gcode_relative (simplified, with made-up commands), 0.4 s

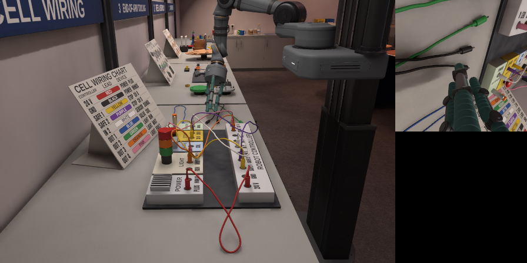R 434 -153 54, 15 62 -77, -75 58 33, 28. Base. Camera 458 1173 475, 3 -93 -37, -100 -2 -2

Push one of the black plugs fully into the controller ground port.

G91 G1 X4.6 Y14.0 Z-10.5 A5.5 B-1.6 C-3.6 S27.8
